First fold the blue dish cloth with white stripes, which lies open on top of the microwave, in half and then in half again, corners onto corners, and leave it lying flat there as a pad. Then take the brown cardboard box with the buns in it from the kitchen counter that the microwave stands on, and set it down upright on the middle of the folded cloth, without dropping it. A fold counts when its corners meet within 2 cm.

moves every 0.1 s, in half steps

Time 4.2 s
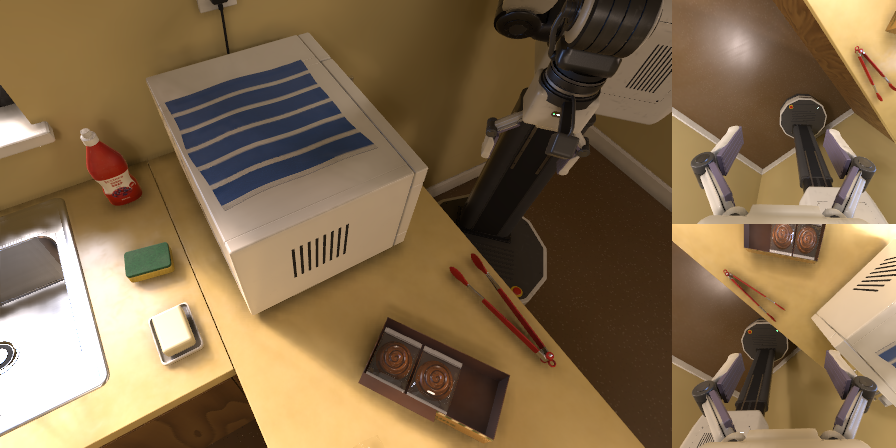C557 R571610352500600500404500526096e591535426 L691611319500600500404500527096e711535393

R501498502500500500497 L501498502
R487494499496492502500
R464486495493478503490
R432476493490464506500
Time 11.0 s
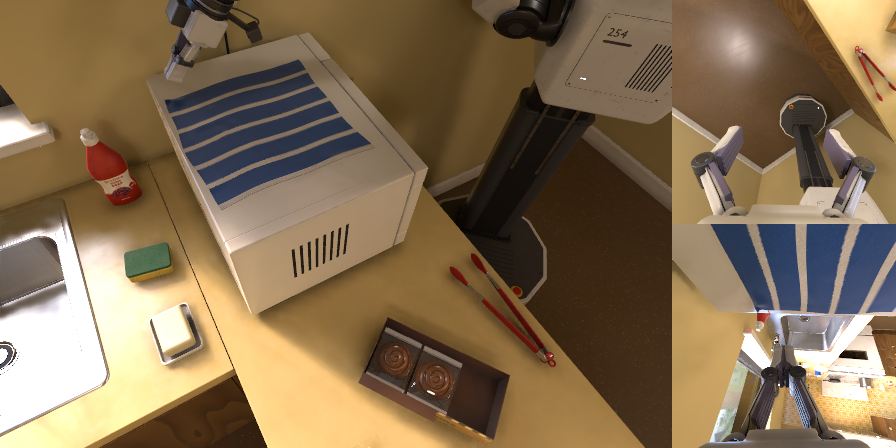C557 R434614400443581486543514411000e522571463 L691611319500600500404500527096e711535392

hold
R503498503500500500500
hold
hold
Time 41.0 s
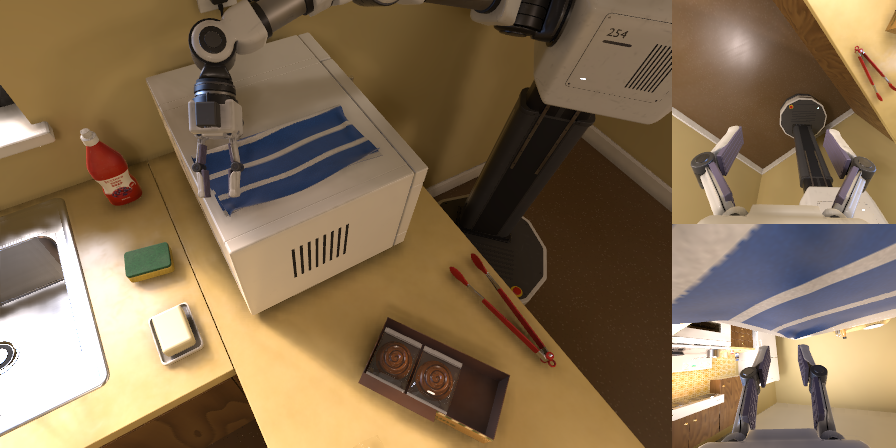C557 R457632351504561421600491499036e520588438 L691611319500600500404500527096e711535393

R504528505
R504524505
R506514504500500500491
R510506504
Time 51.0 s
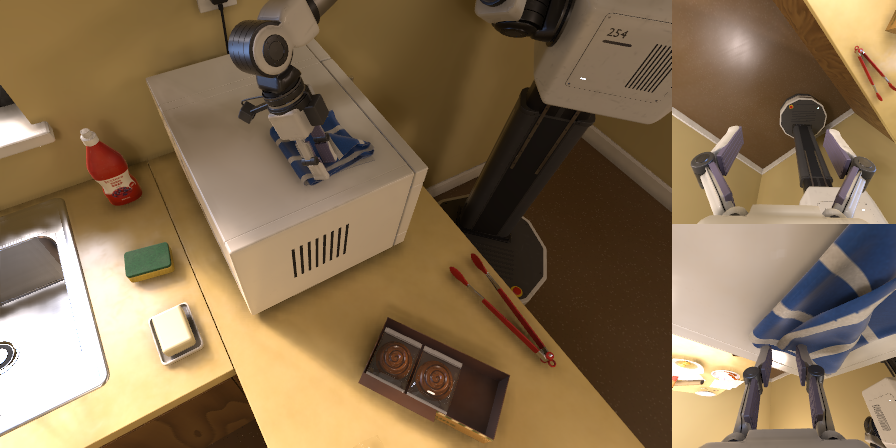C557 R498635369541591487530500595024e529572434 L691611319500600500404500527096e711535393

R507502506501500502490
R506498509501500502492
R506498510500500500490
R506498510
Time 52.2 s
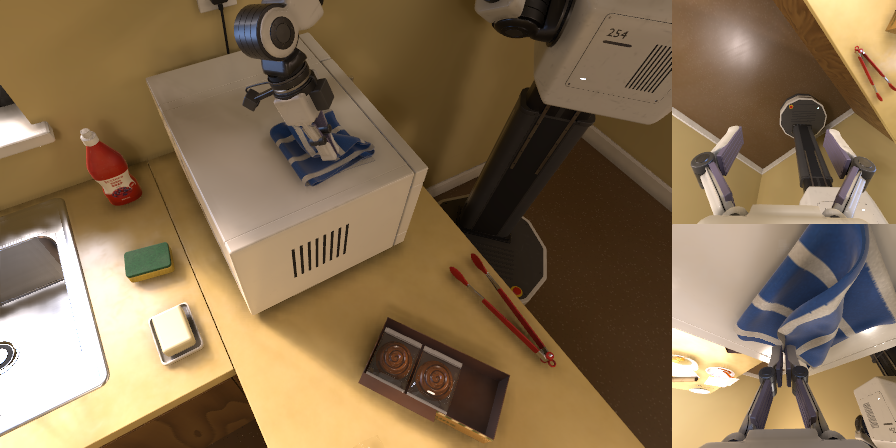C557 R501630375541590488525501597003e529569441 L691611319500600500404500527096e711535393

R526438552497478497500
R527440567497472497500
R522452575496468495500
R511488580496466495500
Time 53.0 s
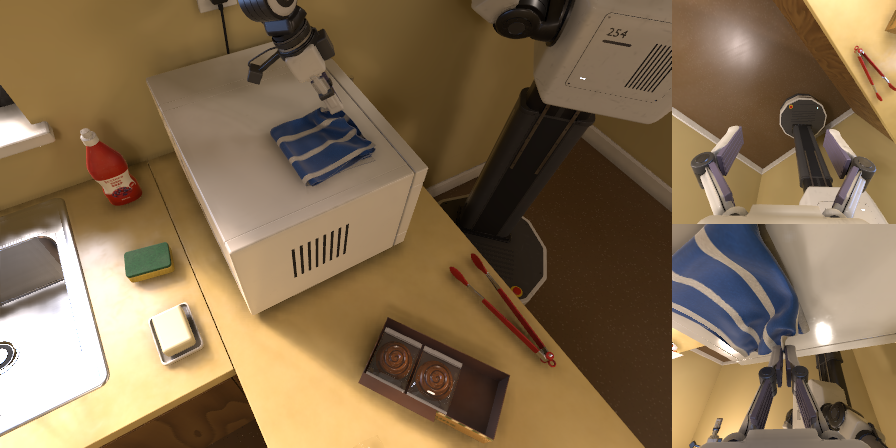C557 R502629402548588499487508599003e522570466 L690611319500600500404500527096e711535392

R496532528500488500500
R502516514
hold
hold
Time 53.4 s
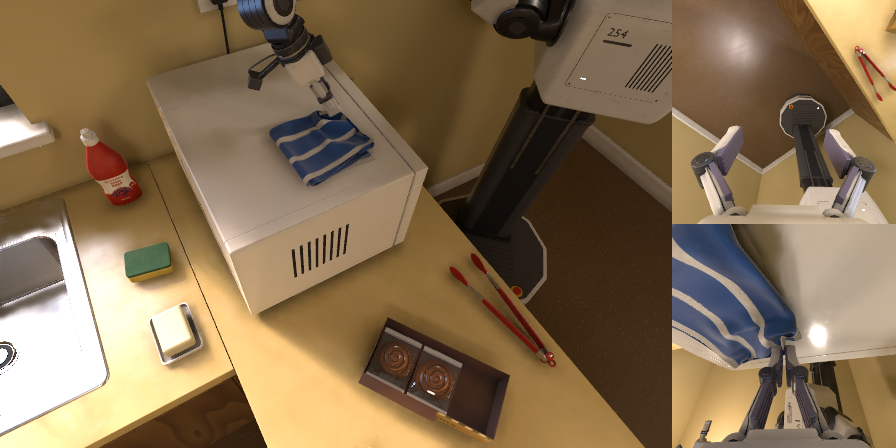C557 R502632404548588501483508598003e520574468 L691611319500600500404500527096e711535392

hold
hold
R497482497
R490464491
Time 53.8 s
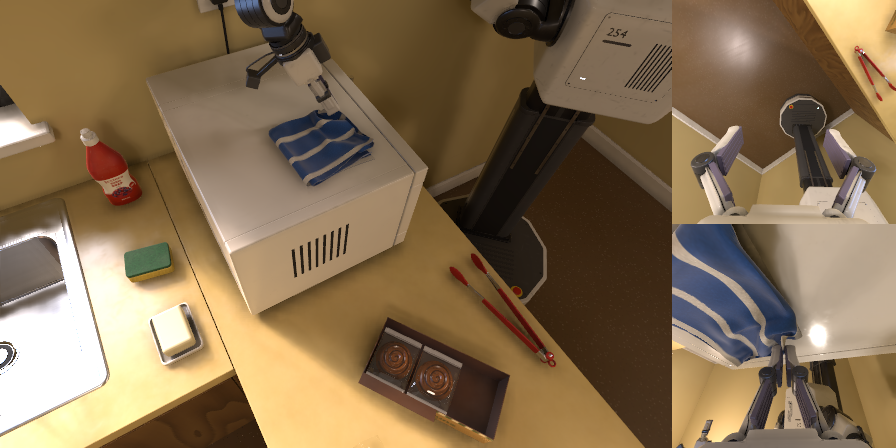C557 R500630403548588501484508598003e521573467 L691611319500600500404500527096e711535393

R485452485
R484454481
R479458476
R473464472
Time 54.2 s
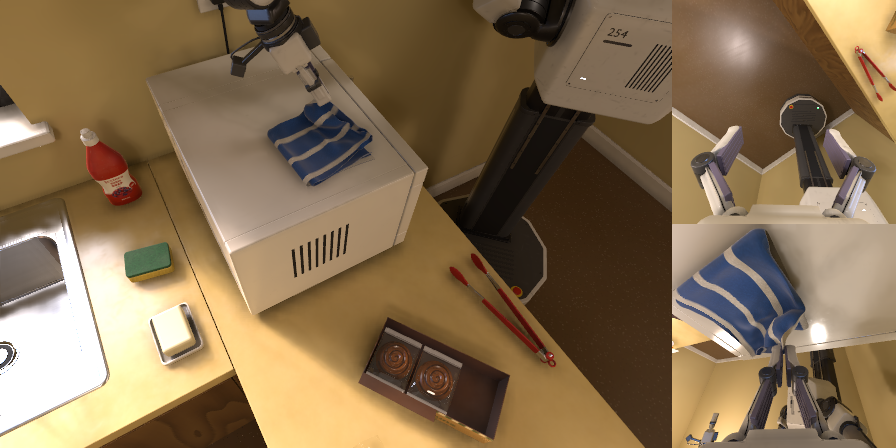C557 R496621398548588501483508598003e524569458 L691611319500600500404500527096e711535393

R469472467499500503500
R469478467498498505500
R473486470495498509500
R477492475493500509500
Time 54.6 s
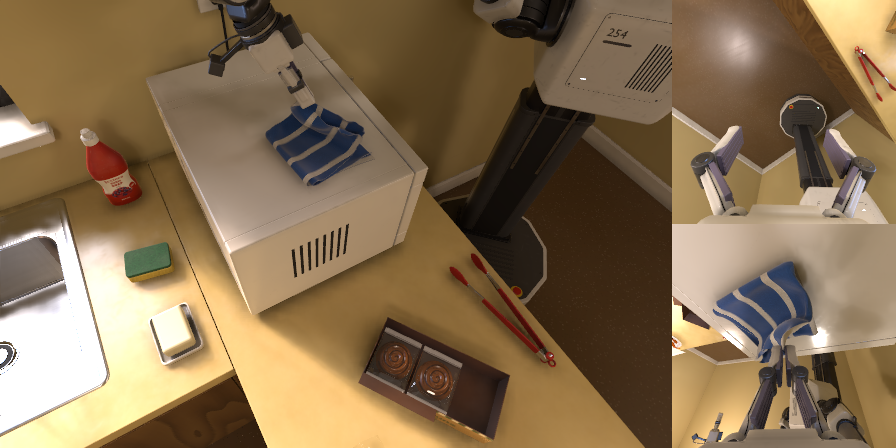C557 R489618391544590499482510598003e526572443 L691611319500600500404500527096e711535393

R488496486
hold
hold
hold
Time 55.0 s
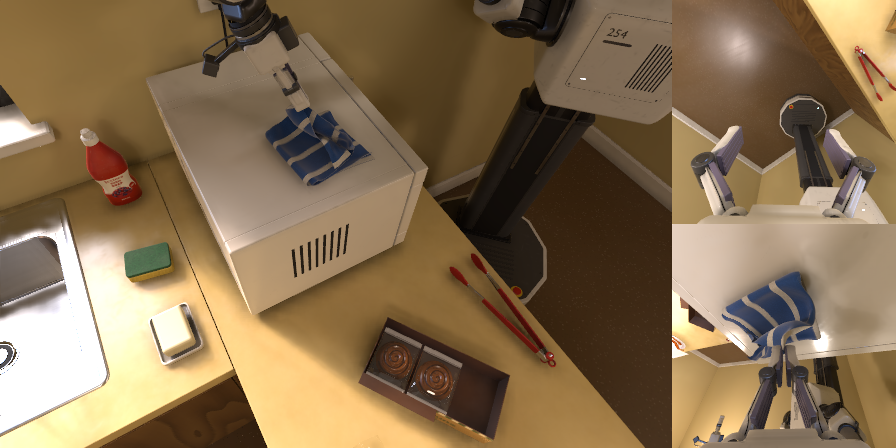C557 R487618390543590498482511598003e526573440 L691611319500600500404500527096e711535393

R503498503
hold
hold
hold
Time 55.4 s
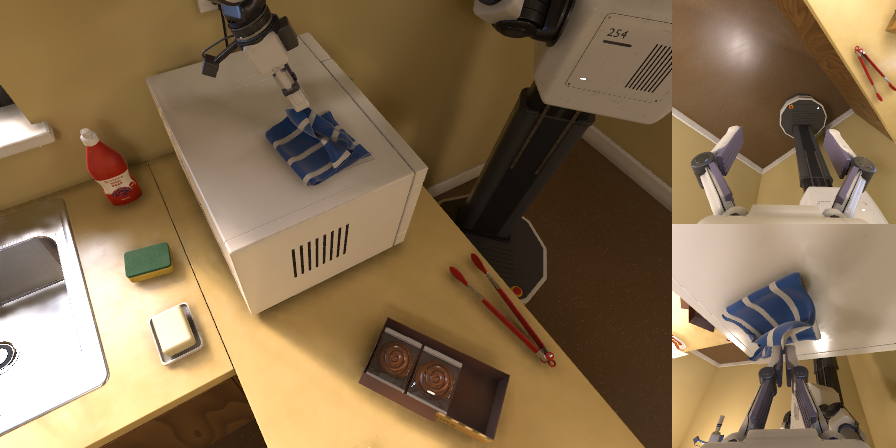C557 R487618390543590498483511598003e526573440 L691611319500600500404500527096e711535393

hold
hold
hold
hold
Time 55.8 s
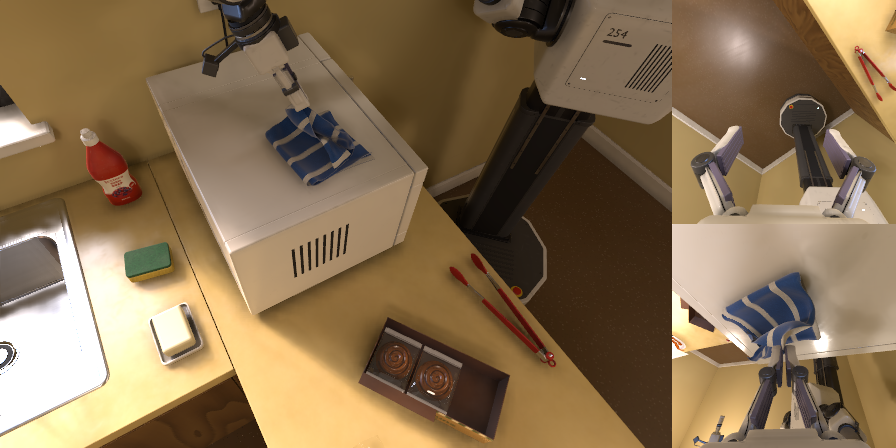C557 R487618390543590498483511598003e526573440 L691611319500600500404500527096e711535393

hold
hold
R514494518
R522490532
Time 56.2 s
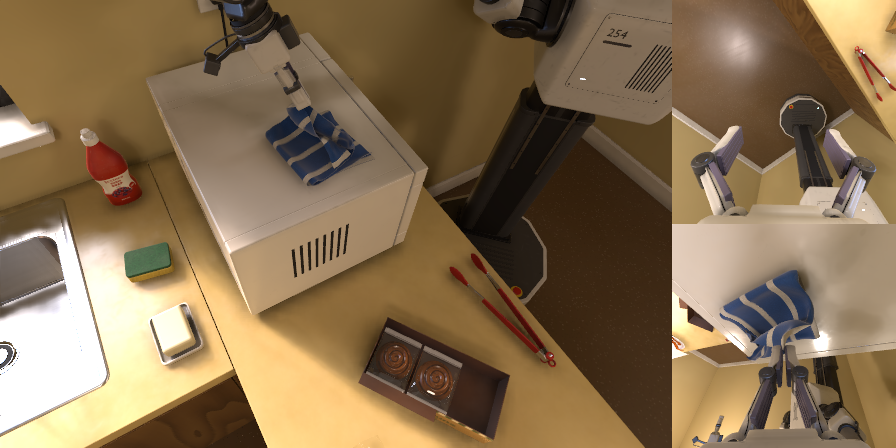C557 R488617391543590498483511598003e526572442 L691611318500600501404500527096e711535393

R528486543
R530486546
R532494547
R533502543
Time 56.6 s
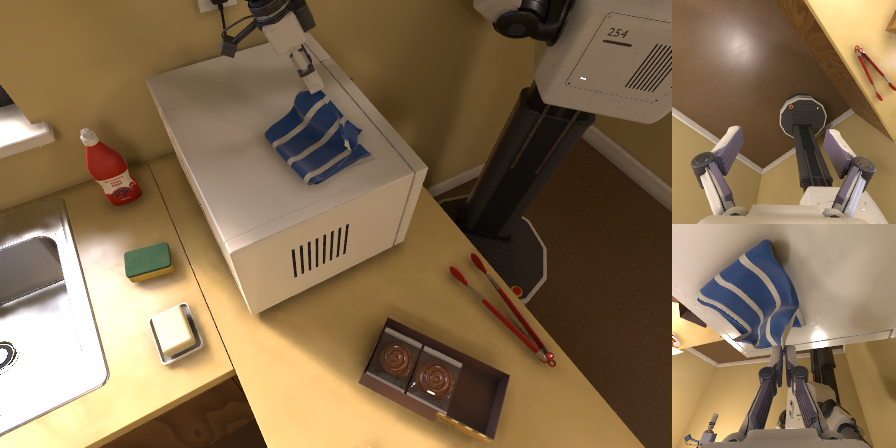C557 R494616400543590497483511598003e525567458 L691611319500600500404500527096e711535393

R528508536
R522508528
R516504517
hold
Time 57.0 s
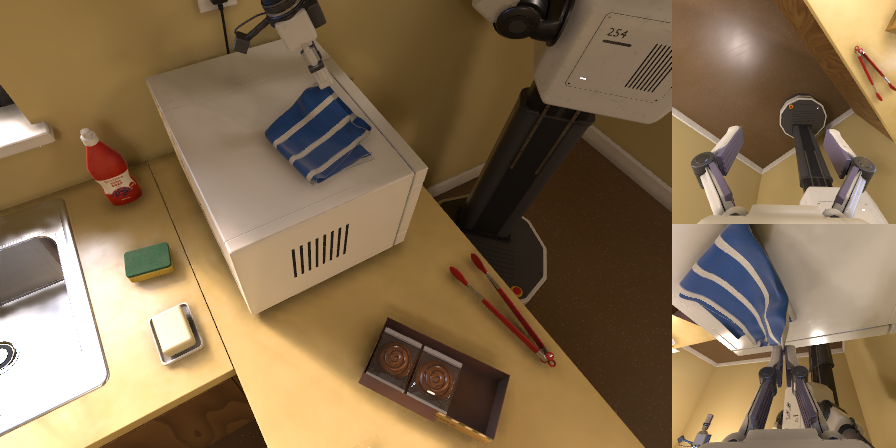C557 R497618405543590497483511598003e523568468 L691611319500600500404500527096e711536392

hold
hold
hold
hold
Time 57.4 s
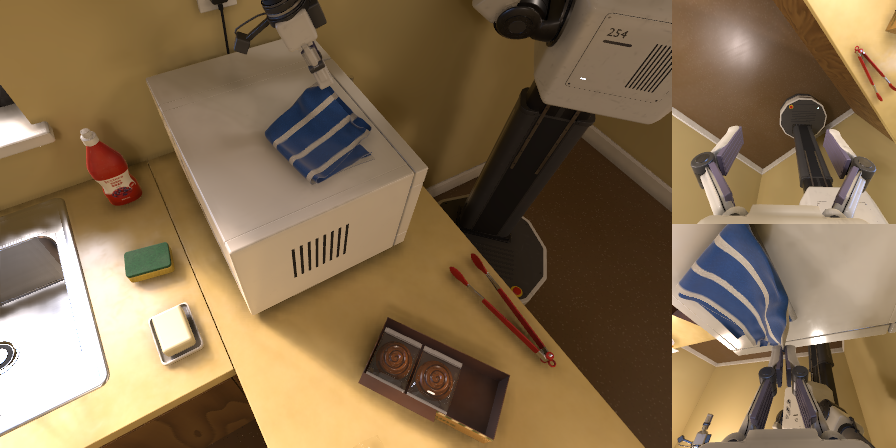C557 R497618405543590498483511598003e523568469 L691611319500600500404500527096e711535392

R510506492500510500500
R518516480500522500500
R524524473498524501500
R522526476498522501500
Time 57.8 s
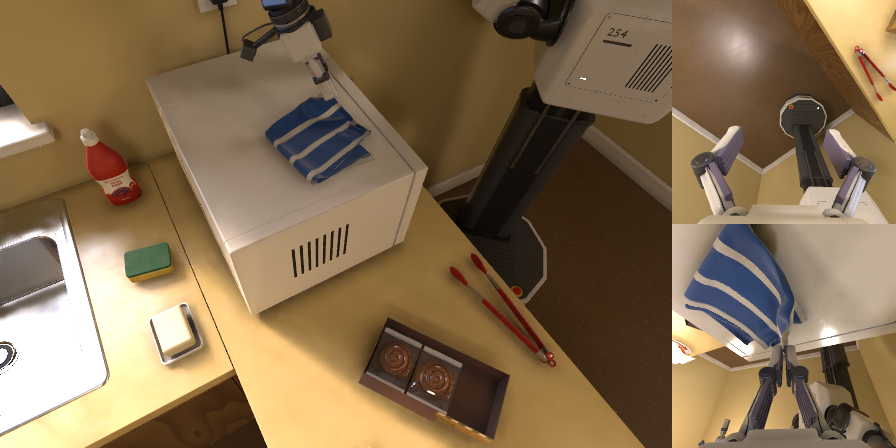C557 R500622400542590492495511599003e523569470 L691611319500600500404500527096e711535393

R520528481500518500500
R518524486500512500500
R512516493
R506504498498502501500
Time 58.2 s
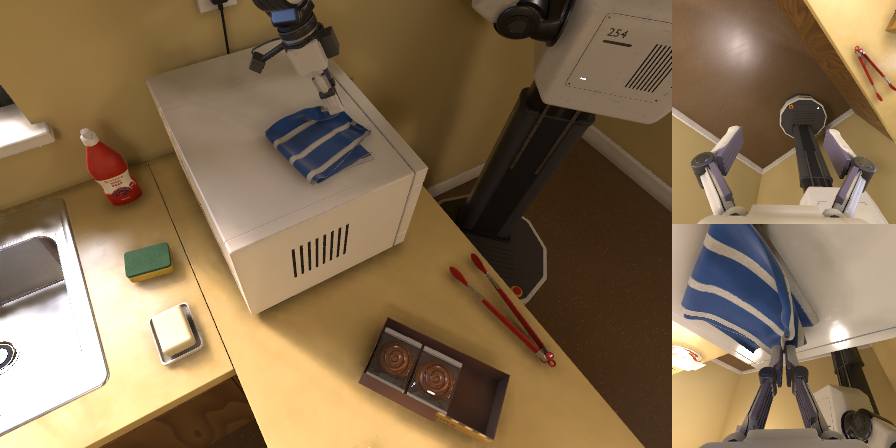C557 R503626398541590489503510599003e522570470 L691611319500600500404500527096e711535392

hold
hold
R501504519500492500500
R498510533500484500500
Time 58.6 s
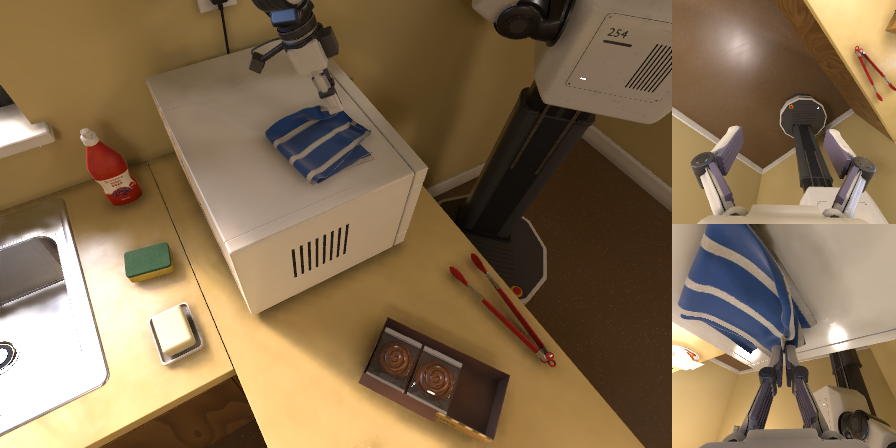C557 R502627399542590490499511599003e522571471 L691611319500600500404500527096e711535393

R497518540500478500500
R498522538500474500500
R500526532500476500500
R502522525500480500511
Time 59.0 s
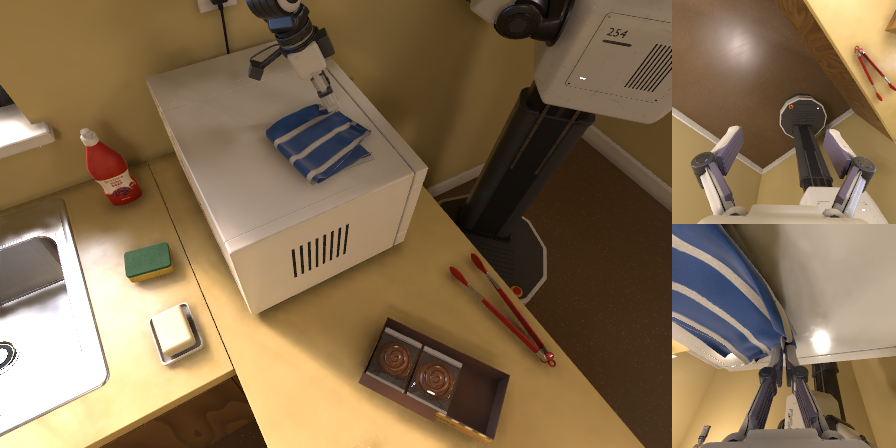C557 R501632406543590497483512598003e519576475 L691611319500600500404500527096e711535392

R503510514501488502500
R503496507501494502518
R502486504
R499480503500500500506
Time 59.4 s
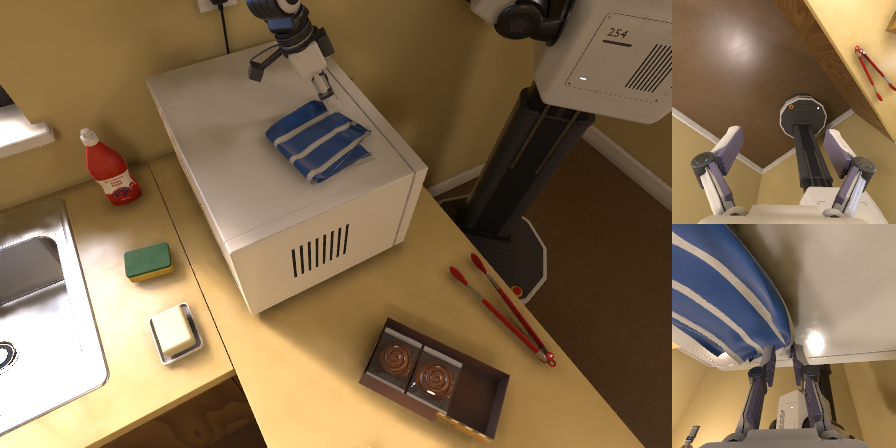C557 R501632407542591499479511597025e519576476 L691611319500600500404500527096e711535392

R497472503
R493464503502500499505
R493456503504500494500
R496456500508502493500
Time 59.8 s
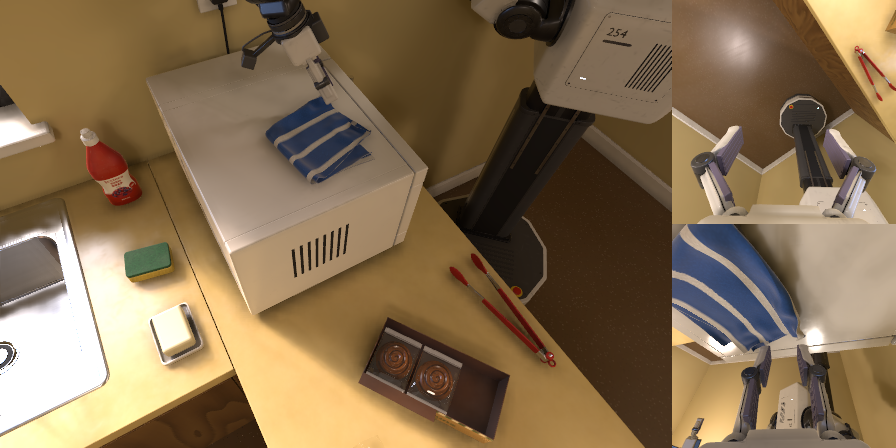C557 R499624408545589500479510597034e521572472 L691611319500600500404500527096e711535392

R506470493515512505500
R518488486524522521500
R526496485530530531500
R530496483531534535500
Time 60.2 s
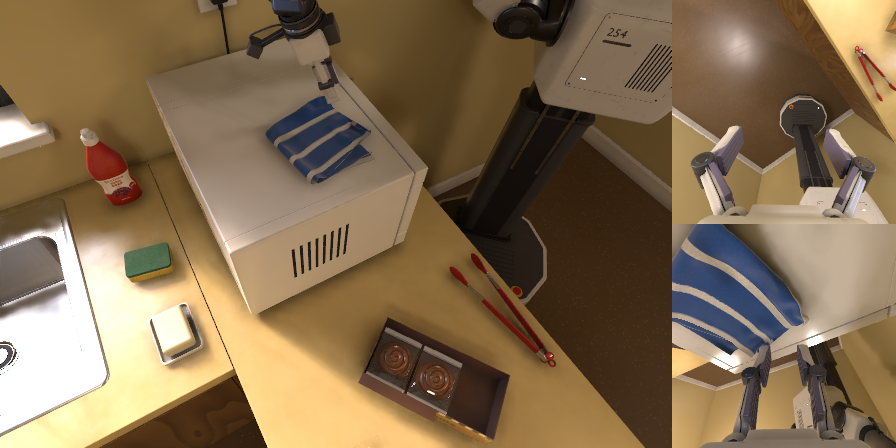C557 R502622404532594510496490599034e525565467 L691611319500600500404500527096e711535392

R529498482527536539500
R527498482523536540503
R526498485520536544503
R526498485516536543503
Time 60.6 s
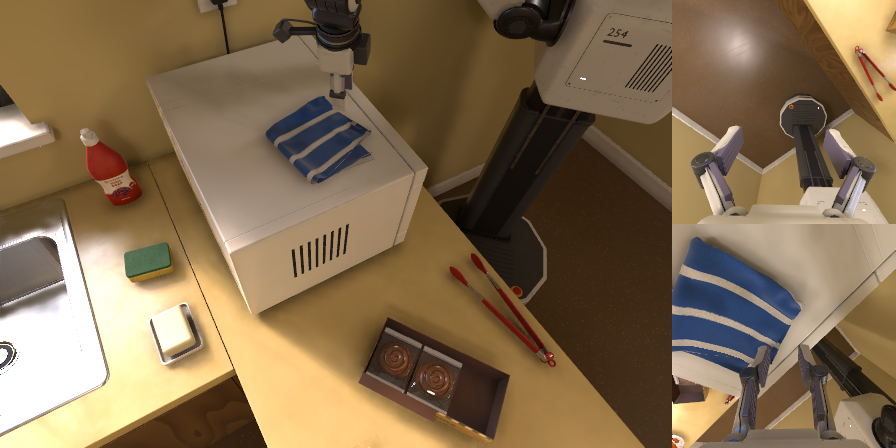C557 R507622400507597522526477594037e533556461 L691611319500600500404500527096e711535393

R529500486510536546500
R529500486506536547500
R530498488503534549500
R530500488498534548500
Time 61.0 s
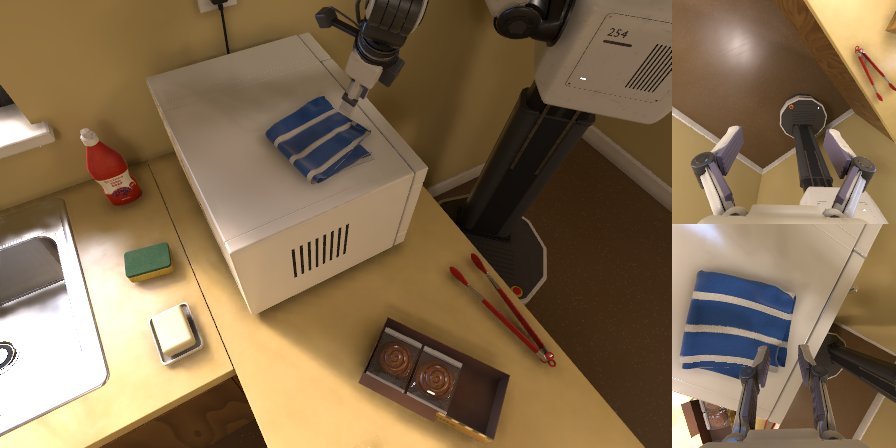C557 R512623397479594527556488582037e542547456 L691611319500600500404500527096e711535393

R530504490493530546500
R527510491491526542500
R518520497493516526500
R508528499
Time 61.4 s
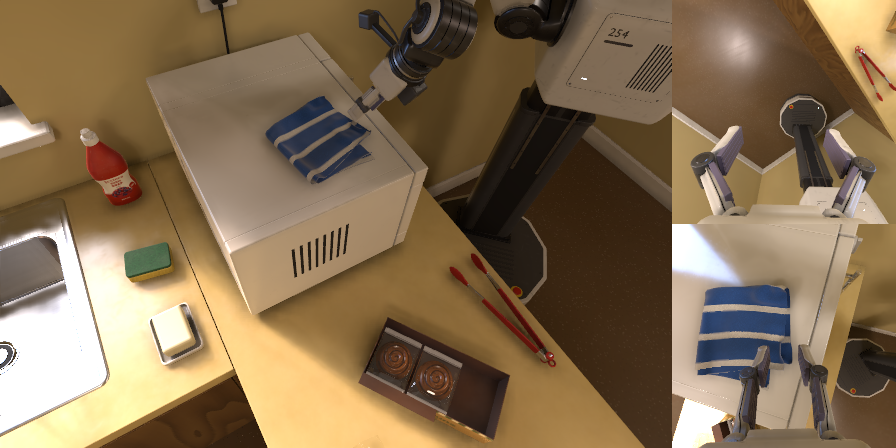C557 R517626395461588528568507573037e551542450 L691611319500600500404500527096e711535393

R503520501498502501500
hold
hold
hold
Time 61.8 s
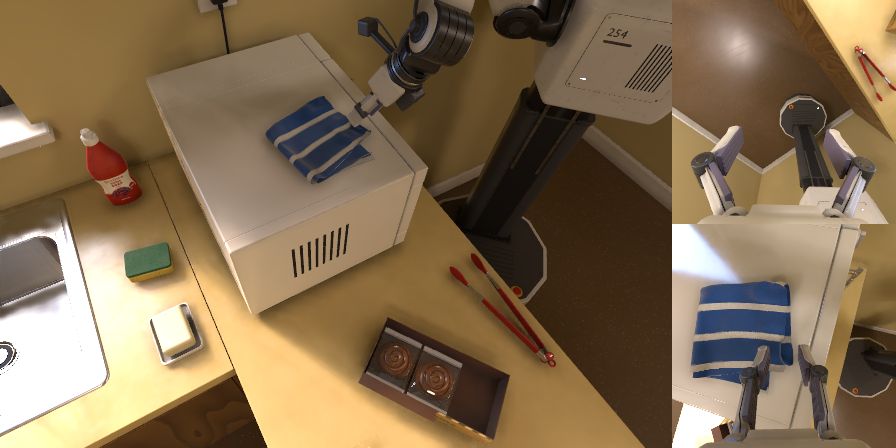C557 R516628395461588528569507572037e550543449 L691611319500600500404500527096e711535393

hold
hold
R503514501
R501528502
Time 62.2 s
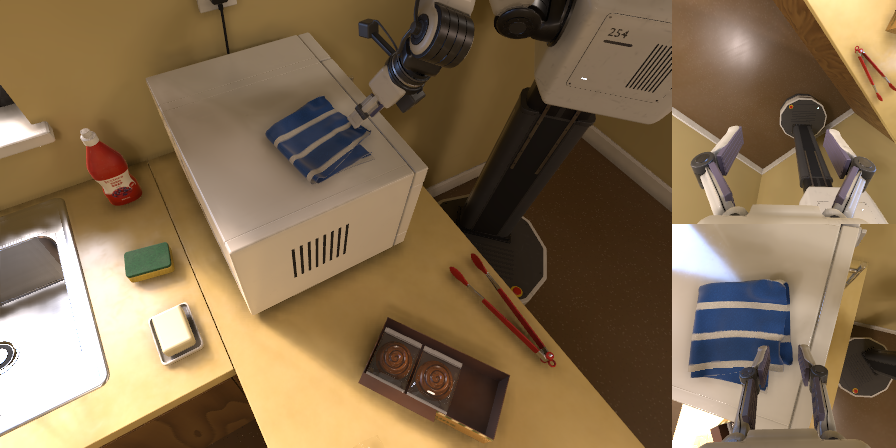C557 R517629395461588528568507573037e550543449 L691611319500600500404500527096e711535393

R502532504
R503526503
R503520503
R503514503500500500490
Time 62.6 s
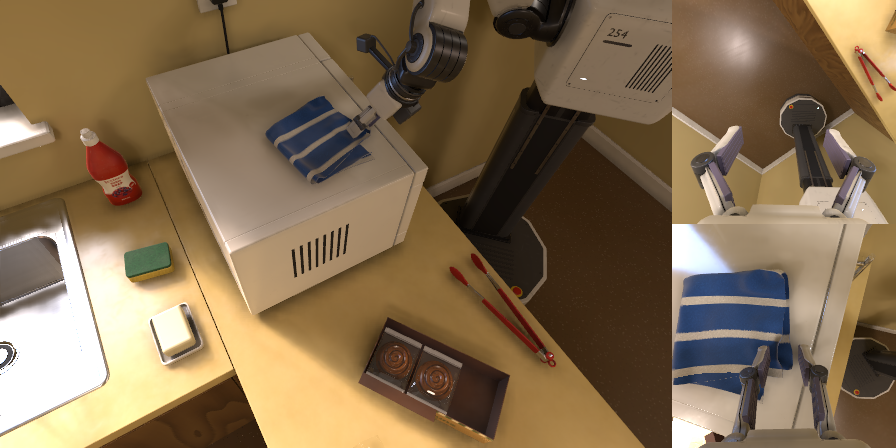C557 R516636395462588528569507572037e548545447 L691611319500600500404500527096e711535393

R502506499
R498502496500500500484
R495502493
R495502493498500501491
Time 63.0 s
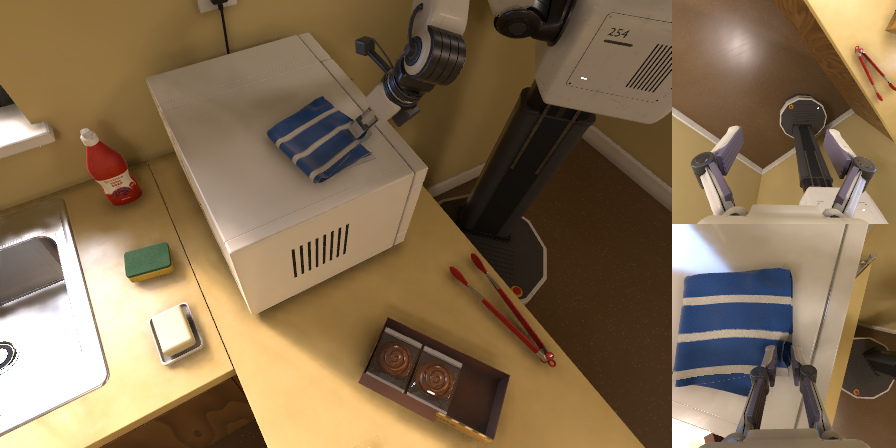C557 R516636394462588528569507572015e548546445 L691611319500600500404500527096e711535393

R494502496
R494502496500500500495
R494502496
R497502497
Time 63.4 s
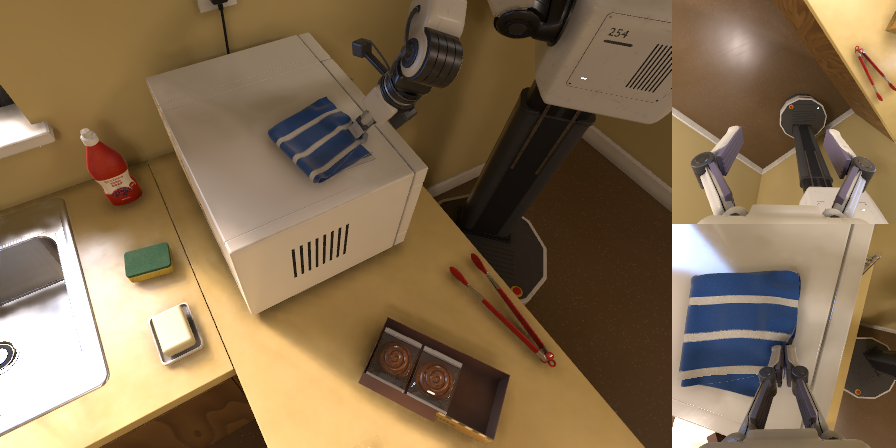C557 R515636393462588528569507572003e548546444 L691611319500600500404500527096e711535393

R497500497
R497496497
R496486495
R496472491
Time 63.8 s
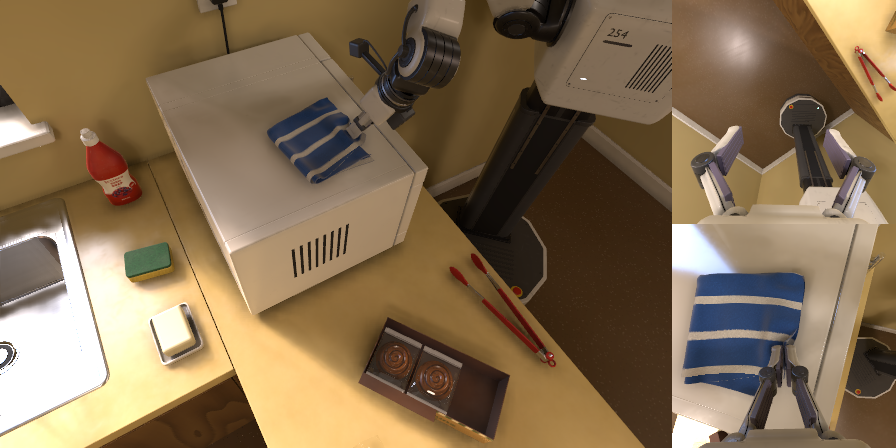C557 R513634392462588528569507572003e548546444 L691611319500600500404500527096e711535393

R497460486
R497456486
R497460486
R498470490
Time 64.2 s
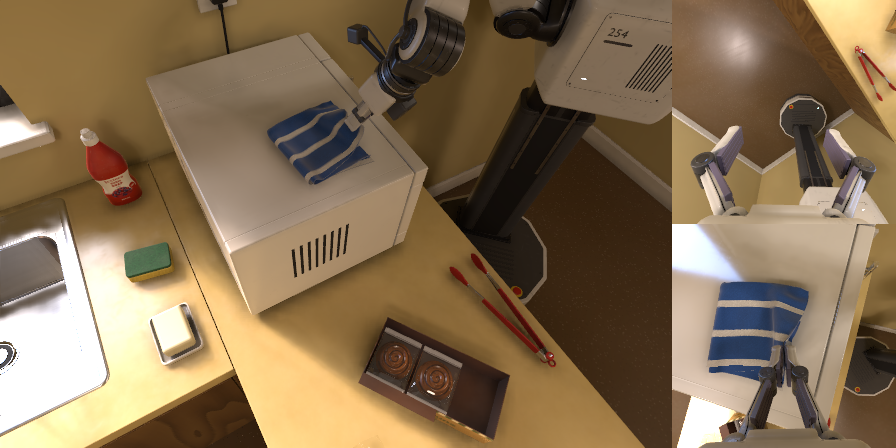C557 R512627388462588528569507572003e551544443 L691611319500600500404500527096e711535393

R498484496
hold
hold
hold
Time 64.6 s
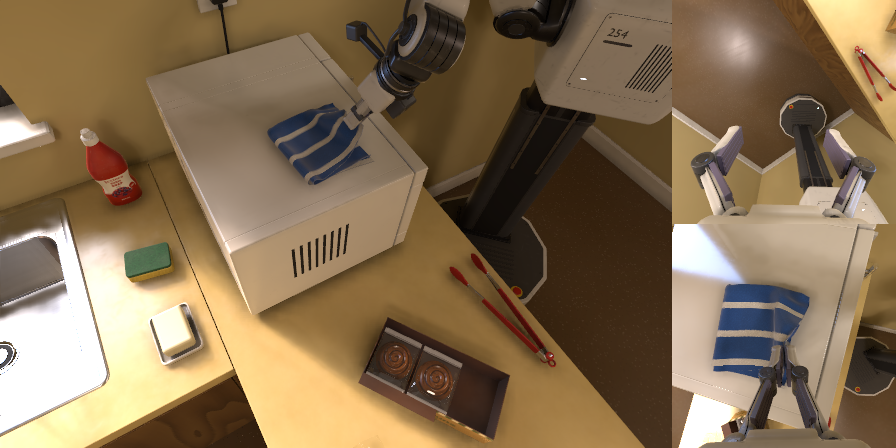C557 R512626388462588528569507572003e551544442 L691611319500600500404500527096e711535393

hold
R495480489498502501500
R484462476500504500500
R474446463500506500500
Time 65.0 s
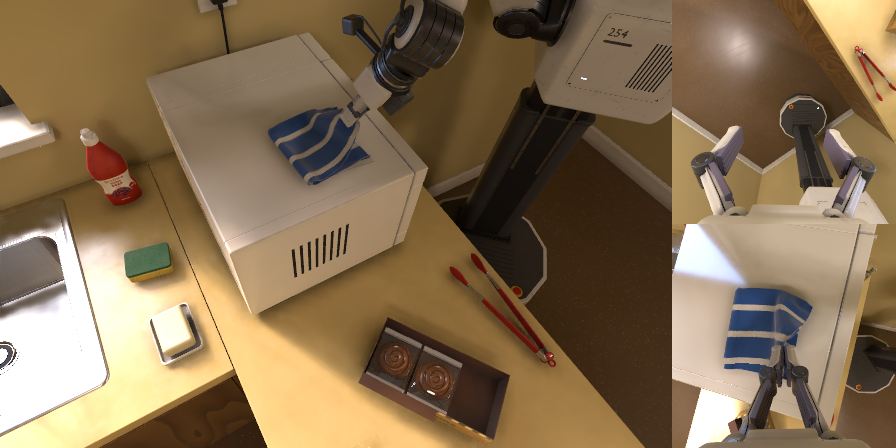C557 R510622386462588528570507571003e552544441 L691611319500600500404500527096e711535393

R467442457501508502500
R460442456499510503500
R451446455499510503500
R444452454501508502500
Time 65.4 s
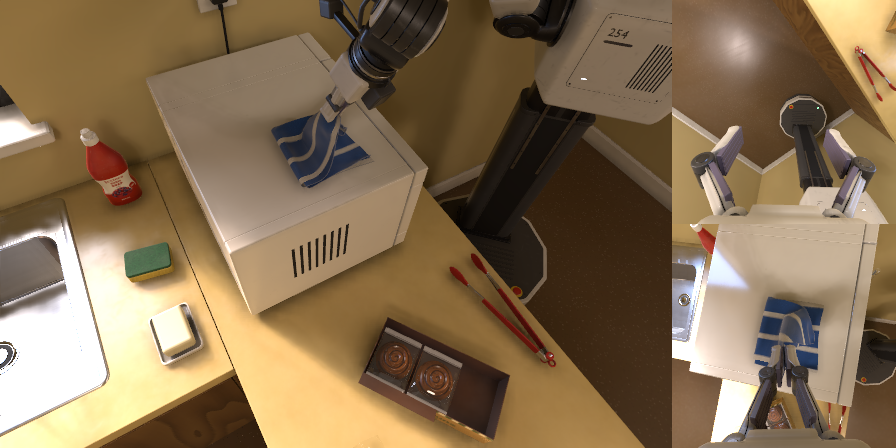C557 R502611376465588531574507567003e554548431 L691611319500600500404500527096e711535393

R442460452501508502500
R439474451501508502500
R441488455
R453504463500498504500
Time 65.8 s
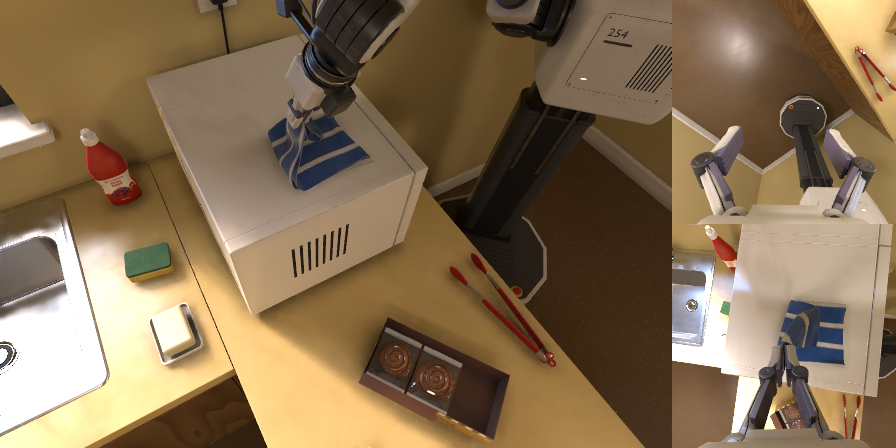C557 R487605364467589533578506563003e551564413 L691611319500600500404500527096e711535393

R467516477500494504500
R485512491500494504500
hold
hold
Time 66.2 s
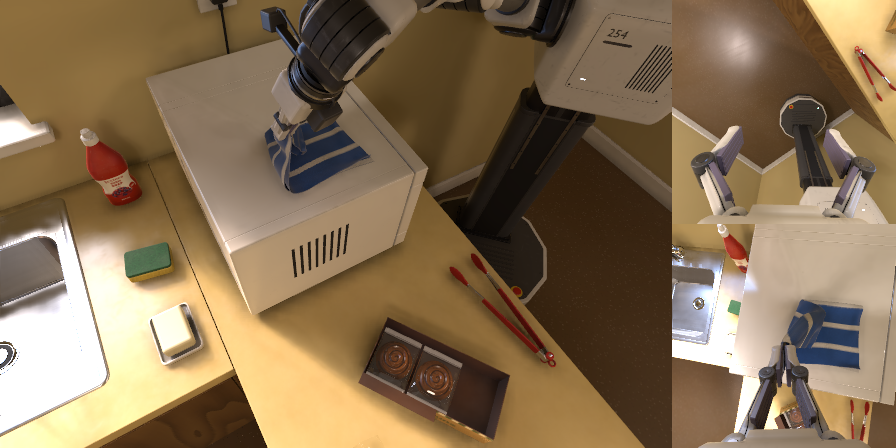C557 R484607362464588532575507565003e550572408 L691611319500600500404500527096e711535393

R504498505500500500500
R503500503
hold
hold
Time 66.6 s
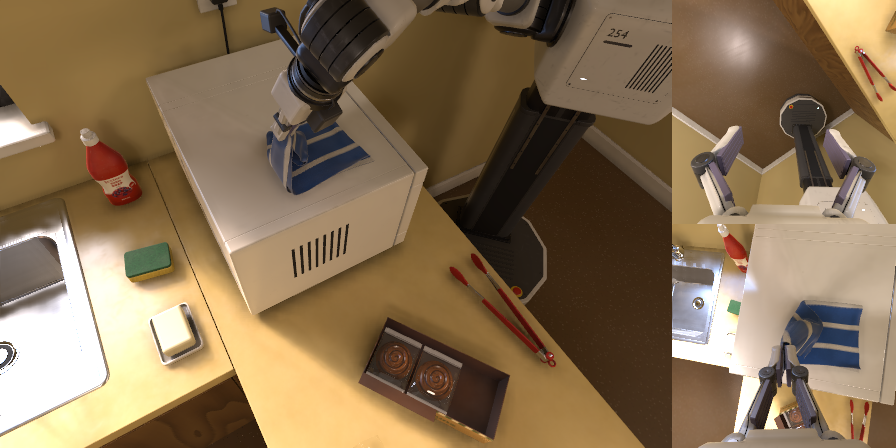C557 R484607361464588532575507565003e549573408 L691611319500600500404500527096e711535393

hold
hold
hold
hold
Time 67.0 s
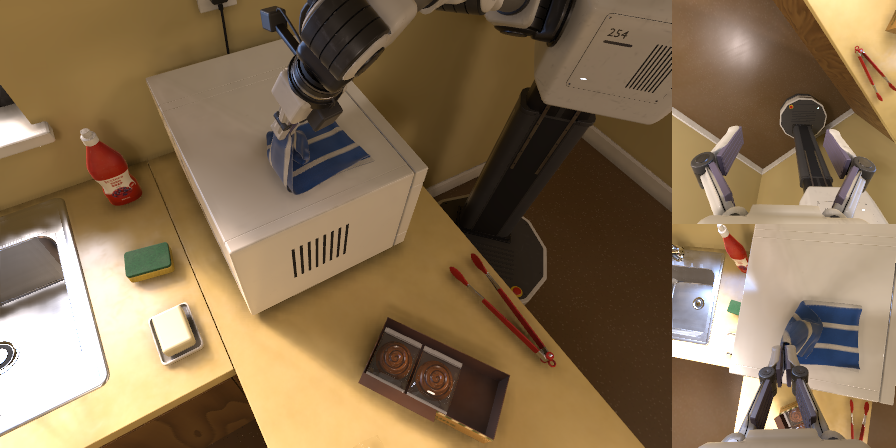C557 R484607362464588532575507565003e549573408 L691611319500600500404500527096e711535393

hold
hold
hold
hold
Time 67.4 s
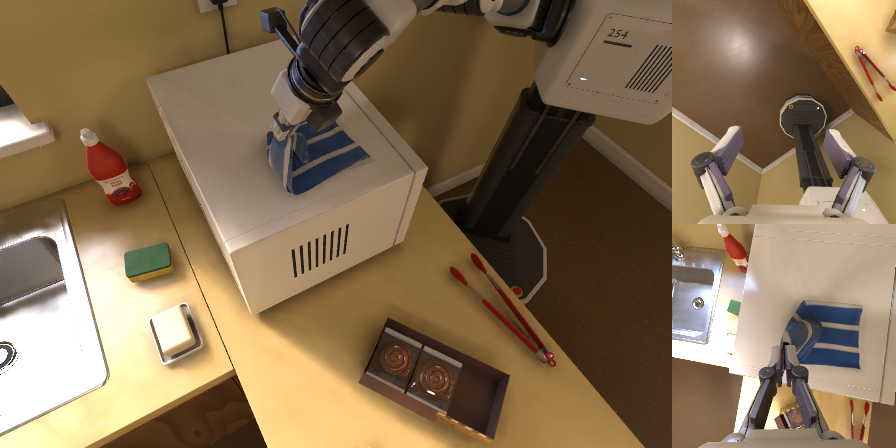C557 R484607361464588532575507565003e549573408 L691611319500600500404500527096e711535393

hold
hold
R489508489492494507500
R472520473486486512500
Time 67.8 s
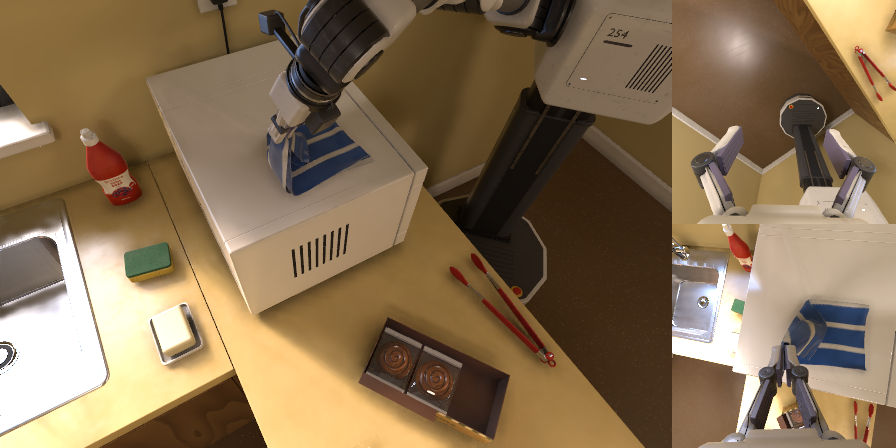C557 R482608360461588528574511567003e549572408 L691611319500600500404500527096e711535393

R461532462482482518500
R457540457480480519500
R460548456480482519500
R466556460483484516500
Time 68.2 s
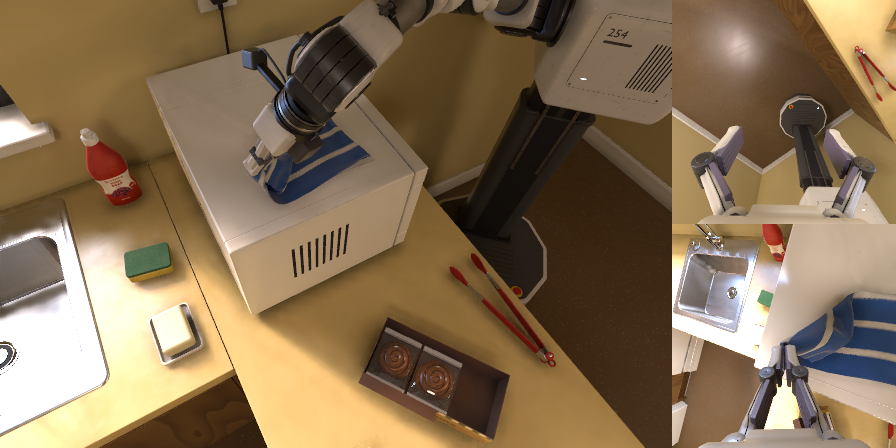C557 R473618351449585512563528573003e548573409 L691611319500600500404500527096e711535393

R473564466487488512500
R478564472490490508500
R483558479494494507500
R490544487495496504500
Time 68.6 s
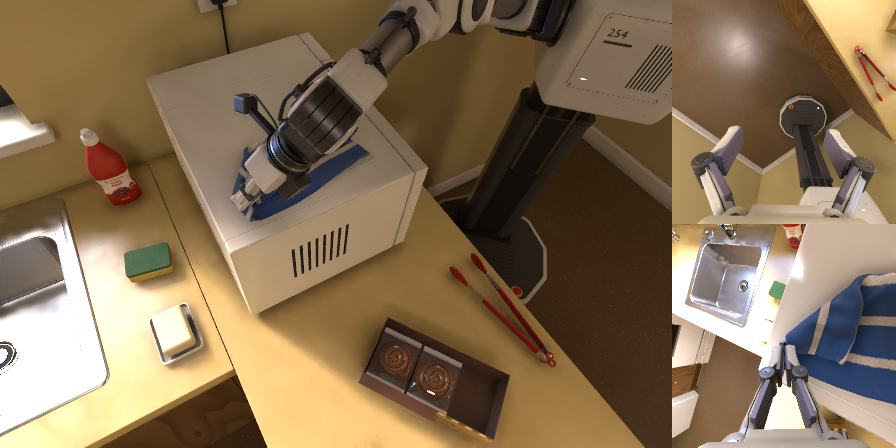C557 R468630345444583505557535574003e545580407 L691611319500600500404500527096e711535393

R498524494
hold
hold
hold
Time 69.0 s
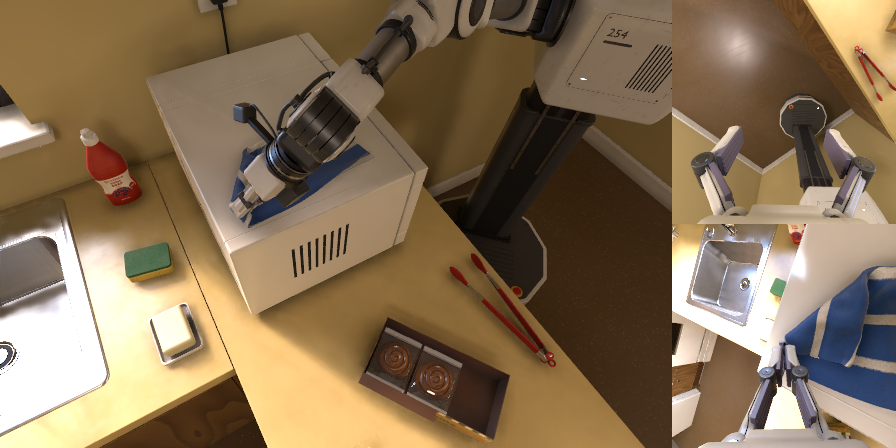C557 R467632344444583504557536574003e545581406 L691611319500600500404500527096e711535393

hold
hold
R503496503500500500511
R505490502500500500519
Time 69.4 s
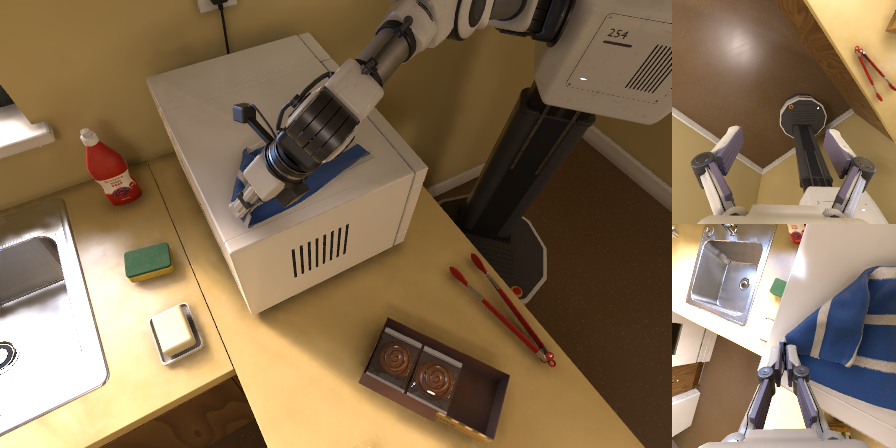C557 R467632344444583504557535574012e545582406 L691611319500600500404500527096e711535393

R508484503
R512480504499500503507
R515472505
R517464504500500500506
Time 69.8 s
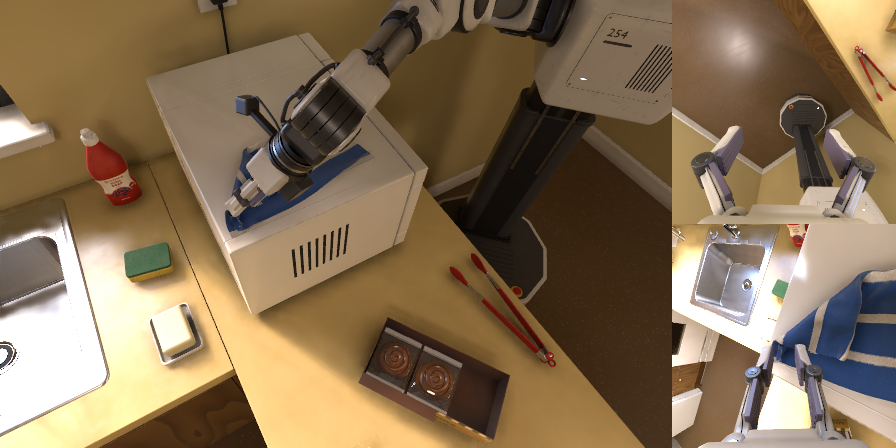C557 R469628344443582503557536574031e546579407 L691611319500600500404500527096e711535393

R519456503
R517456504497502499500
R510470513485512491500
R504490526471524482500
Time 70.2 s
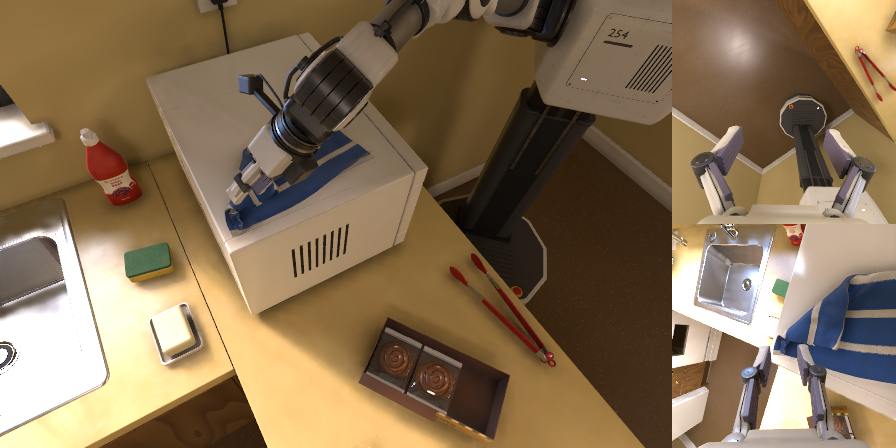C557 R471621345447585501562538568034e547575408 L691611318500600500404500527096e711535393

R499502535462532475500
R501504539456534471500
R504502537453536469500
R511502532455536469500
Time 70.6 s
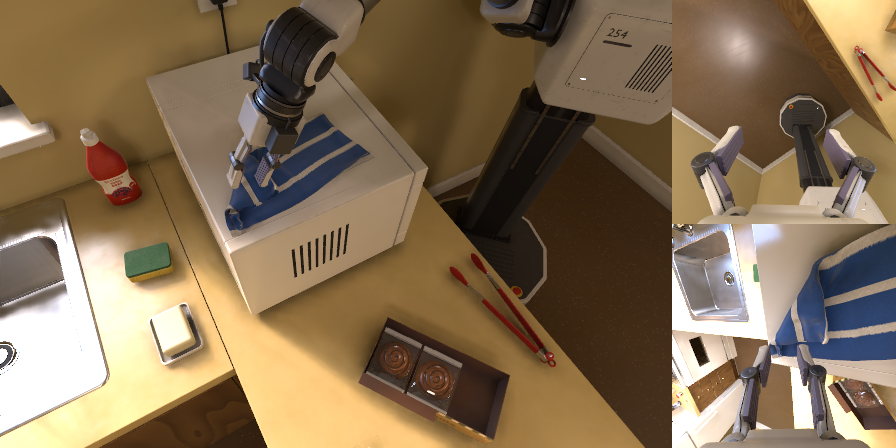C557 R470622352463592484584540538034e540568421 L691611319500600500404500527096e711535393

R517500526459538467500
R522498521462538464503
R525496518463536461500
R525498518462534459500
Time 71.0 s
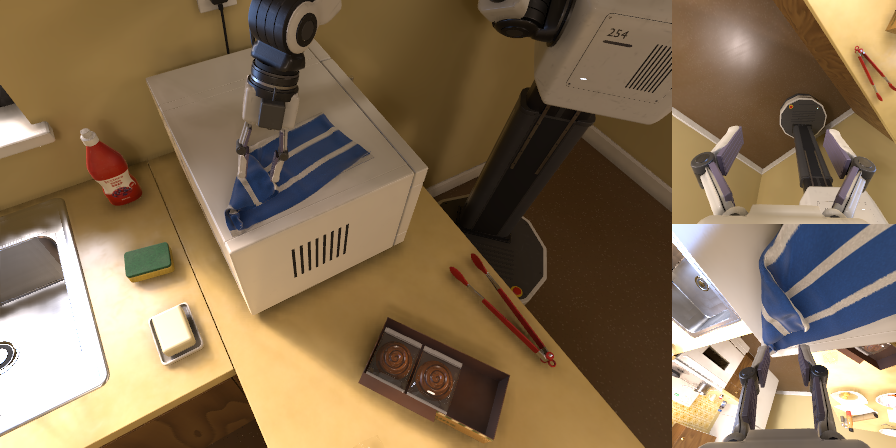C557 R474623355479592468596525508037e535564434 L691611319500600501404500527096e711535393

R524500516463534461500
R521504515466532464500
R517516510478520479500
R511528506
